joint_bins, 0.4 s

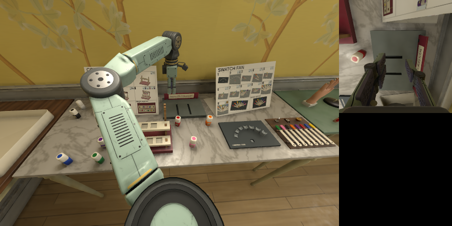R joints -45 111 89 76 69 97 49, 806 47 169, -1 -1 -100, 99 14 -1, 40. Torso joints 616. Base. Camera 237 7 547, 70 6 -72, 9 -100 0

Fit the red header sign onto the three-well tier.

184 113 147 52 143 128 151 85 128 128 128 128
